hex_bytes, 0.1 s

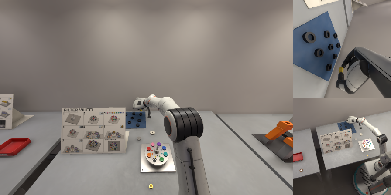R -55 558 812, 13 71 69, -98 0 19, 10, tips 24 44 154, 25 86 157, 9 63 96, -14 59 86, -30 57 78. Base. Camera 629, 0 47 88, 100 0 0

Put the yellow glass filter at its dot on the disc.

80E7846F58707FC856FFF8008008008008008008008007F380080D7F37FF8037F1800800800
